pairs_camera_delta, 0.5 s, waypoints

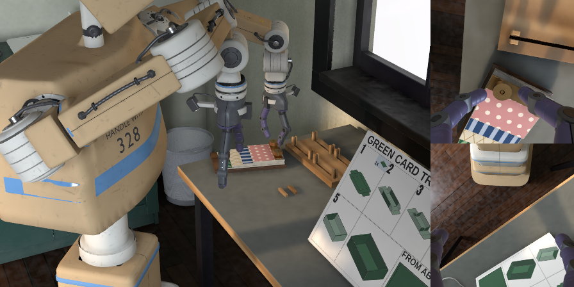R 33 38 1436, 2 89 46, 26 -45 85, 126, tips 0 -74 146, 0 74 147. L 171 -20 2083, 2 89 46, 61 36 -71, 37, tips 0 27 146, 0 -26 147. Base. Camera 1015, -2 -89 -46

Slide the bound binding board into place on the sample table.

R: position x=+0 y=+0 z=+0 rotation rx=+0.0 ry=+0.0 rz=-0.1 | L: position x=+0 y=+10 z=+5 rotation rx=+0.3 ry=+0.0 rz=-0.2 grip=-3 thumb thumb_x=+0 thumb_y=-3 thumb_z=+0 index index_x=+0 index_y=+3 index_z=+0 | base forward=+0 left=+0 turn_left=+0.0
